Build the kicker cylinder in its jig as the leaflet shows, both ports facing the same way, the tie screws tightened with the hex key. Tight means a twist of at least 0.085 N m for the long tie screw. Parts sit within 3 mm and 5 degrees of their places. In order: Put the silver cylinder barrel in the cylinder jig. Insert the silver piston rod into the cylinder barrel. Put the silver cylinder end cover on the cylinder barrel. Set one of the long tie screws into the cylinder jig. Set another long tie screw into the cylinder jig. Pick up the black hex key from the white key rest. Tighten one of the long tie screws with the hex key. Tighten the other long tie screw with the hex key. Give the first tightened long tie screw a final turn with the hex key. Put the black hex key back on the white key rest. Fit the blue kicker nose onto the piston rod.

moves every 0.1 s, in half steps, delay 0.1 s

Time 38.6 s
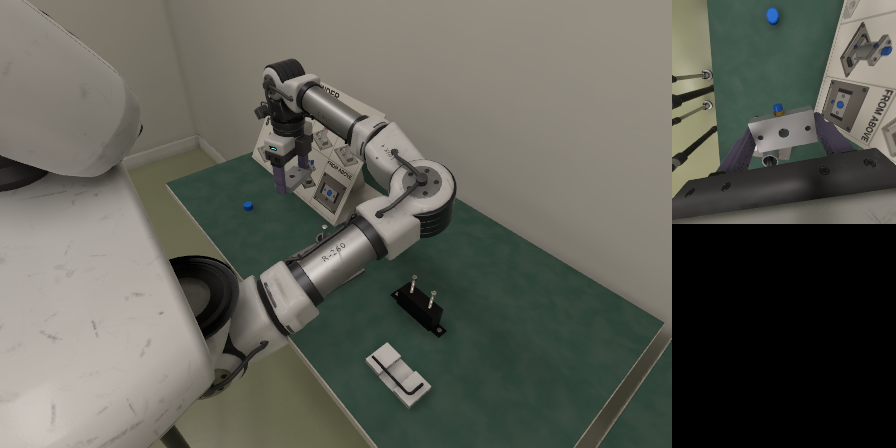C541 R477629431500600500546500589076e531585361

R518498472499468499500
R518498472499466499500
R518500472500466500500
R519500474500466500500
R519502474500466500500e513502471
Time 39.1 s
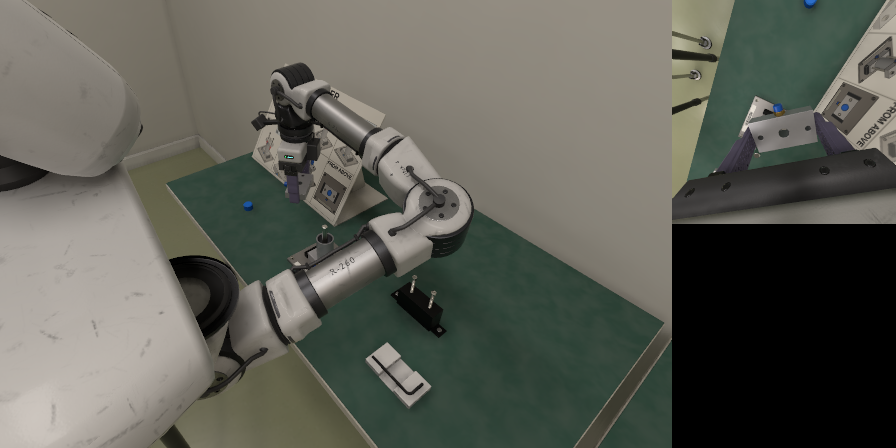C541 R481628423500600500515500599076e536589355

R519500474500466500500e512490463
R520500472500466500500e512496463
R519500471499466501500
R519500474497468500500
R519500474499468499500e509498469
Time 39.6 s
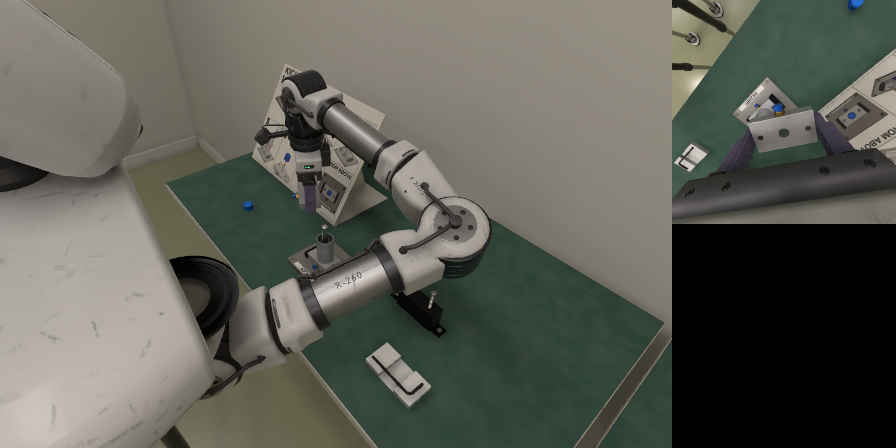C541 R487629416500600500483500599076e539590346

R519500474500466500500e508486459
R518498472500466500500e508492462
R516500473500466500500e509506469
R517500475500466500500e508502468
R519500476500468500500e504490463
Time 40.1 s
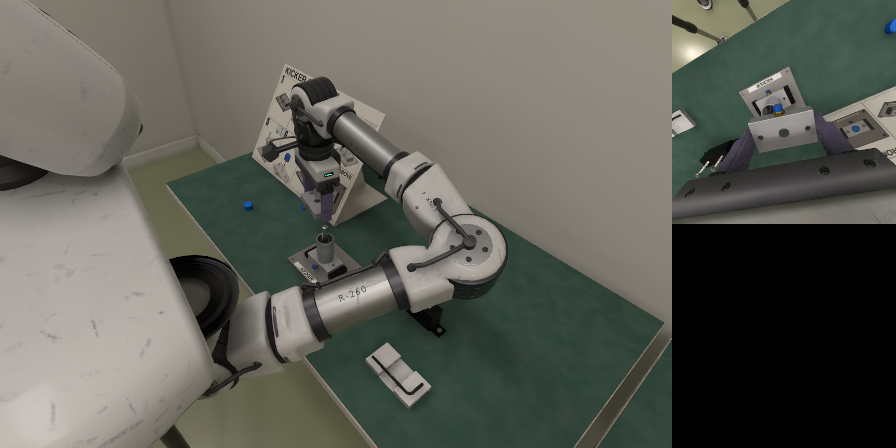C541 R492629409500600500452500588076e542589337

R516504479500474500500e503494469
R510512482500482500500
R507522487500490500500
R504526493
R502520496
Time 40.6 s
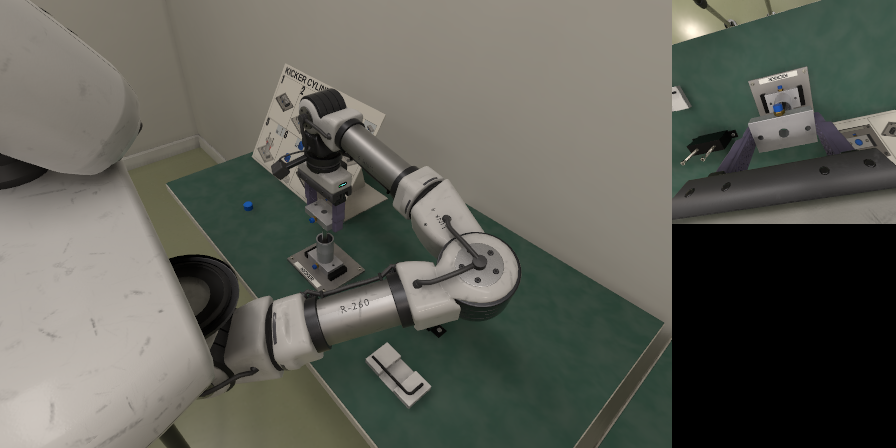C541 R495632404500600500437500578076e543590330

R501512499
R500506500
R500504500
hold
hold
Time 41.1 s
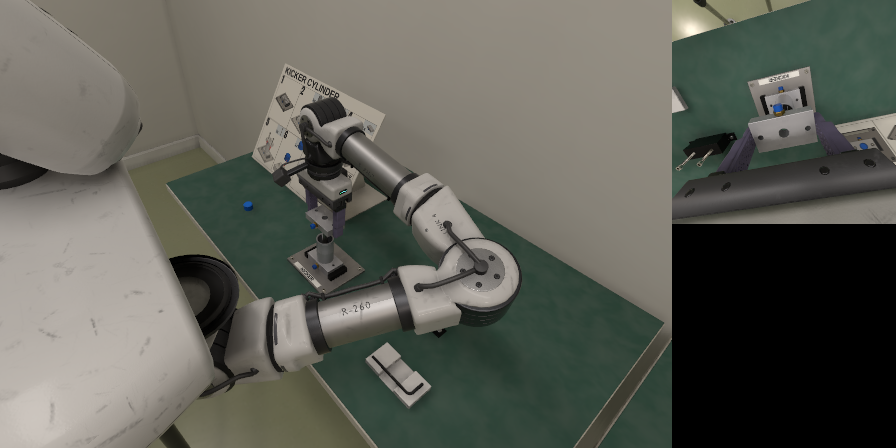C541 R495635404500600500437500578076e544592329

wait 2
R499502501
hold
R500504500
R500504500
R500504500
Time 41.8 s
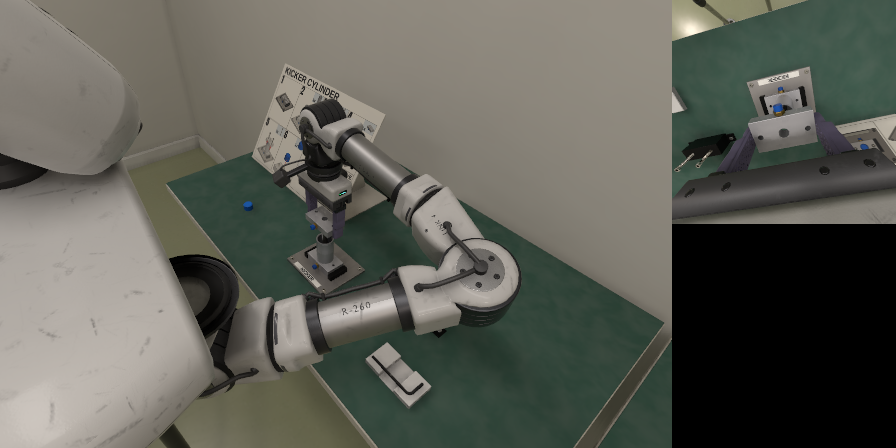C541 R495636404500600500437500578076e544593329

R500504500
R500504500
R500504500
R500504500
R500506500
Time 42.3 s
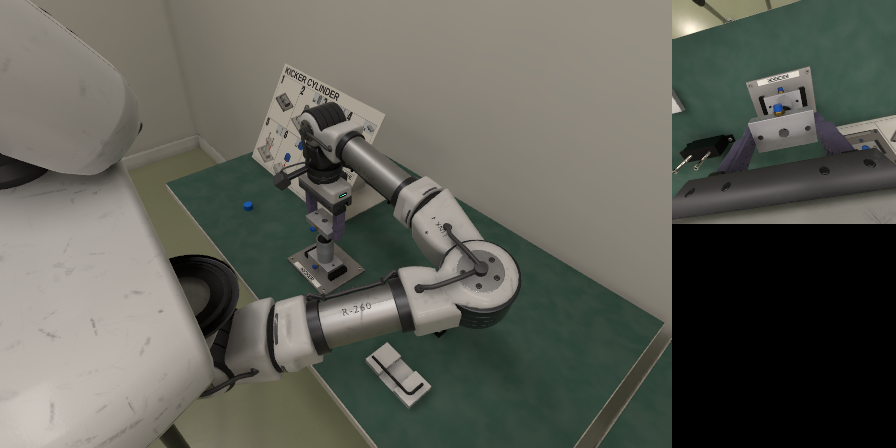C541 R495637404500600501437500578076e544593329

R499508501
R499508501
R499510499
R499510499
R500510500
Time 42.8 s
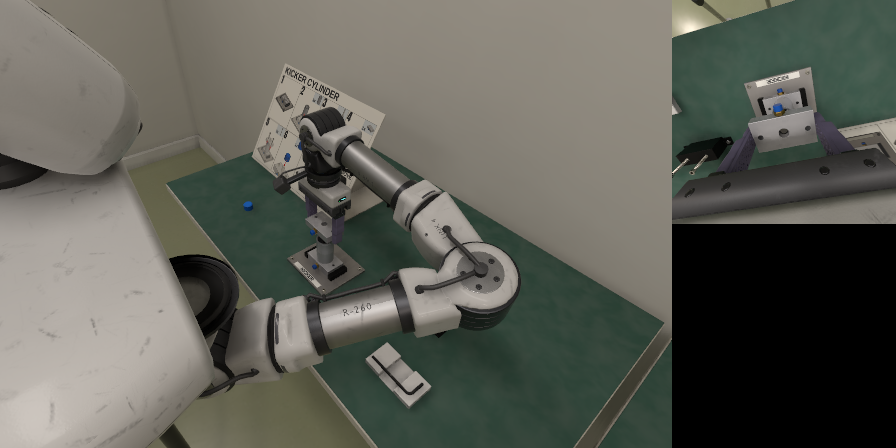C541 R495640404500600500437500578076e544594329

R500510500
R500510500
R500510500
R500510500
R500510500
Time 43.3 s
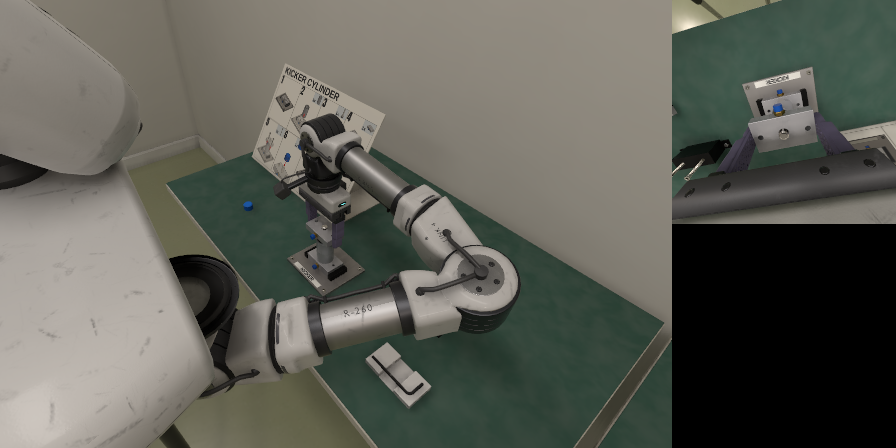C541 R495643404500600500437500578076e545596329

R501508499
R501506499
R500504500
R500504500
R500504500
